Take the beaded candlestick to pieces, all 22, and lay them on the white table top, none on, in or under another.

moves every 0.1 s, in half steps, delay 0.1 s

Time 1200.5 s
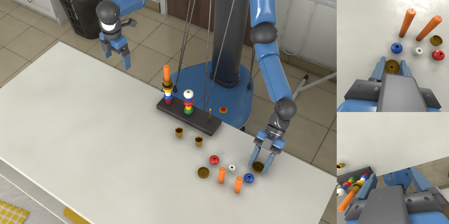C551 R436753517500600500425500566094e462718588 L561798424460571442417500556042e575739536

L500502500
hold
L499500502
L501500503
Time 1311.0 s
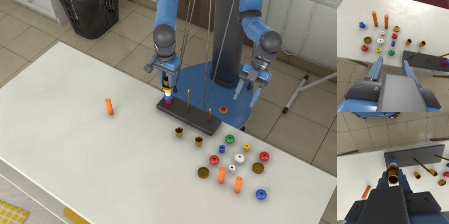C551 R483766501500600500585500448030e485713581 L551766474460570441417500556054e569755582

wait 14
R500498500
hold
hold
hold
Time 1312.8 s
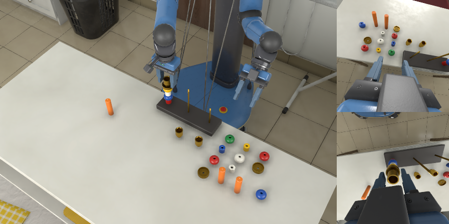C551 R483766501500600500585500448045e485713581 L551766474460570441417500556054e569755582

R499498502
hold
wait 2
R500500500500514500500
R500500500500538500500
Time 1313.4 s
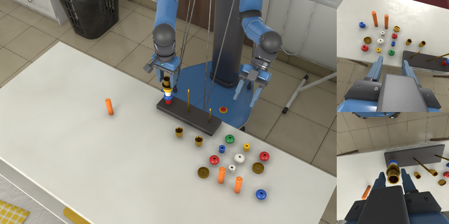C551 R483766501500600500585500447045e485713581 L551766474460570441417500556054e569755582

R500500500500554500500
R500498500500560500500
R503498499500560500500
R503498499500560500500
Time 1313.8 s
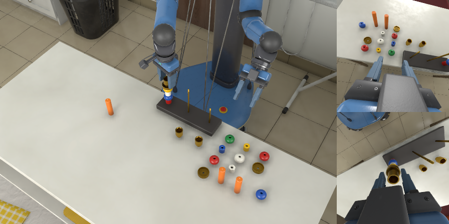C551 R483766501500600500556500417045e485713581 L551766474460570441417500556054e569755582

R500500500500560500500
R499500502500560500500
R499500502500560500500
R500500500500560500500
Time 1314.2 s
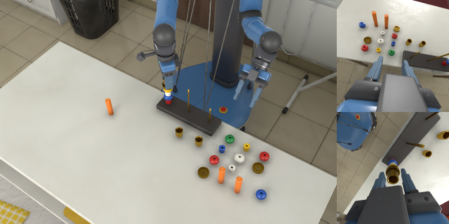C551 R483766501500600500512500401045e485713581 L551766474460570441417500556054e569755582

R500500500500560500500
R500498500500558500500
R500498500500558500500
R500500500500560500500
